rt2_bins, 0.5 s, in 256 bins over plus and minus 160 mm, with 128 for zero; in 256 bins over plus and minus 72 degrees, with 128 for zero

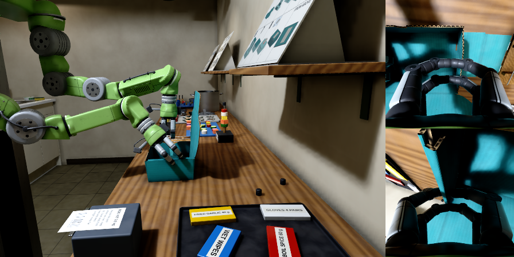R 600 -79 68, 66 -22 -72, -5 94 -34, 6, tips 18 -14 132, 18 8 123, -18 4 132, -18 -6 131. L 551 119 97, -6 -1 -100, -4 100 0, 0, tips 19 7 129, 18 -3 129, -18 -5 130, -18 5 130. Base. Camera 649 -911 361, 0 98 -21, 100 -1 -3

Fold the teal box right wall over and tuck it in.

0 129 128 132 133 125 129 255 128 127 129 128 128 128 128 128 128 128 128 128 128 128 128 128 128 128 255 128 128 128 128 128 128 128 128 128 128 128 128 128 128 128
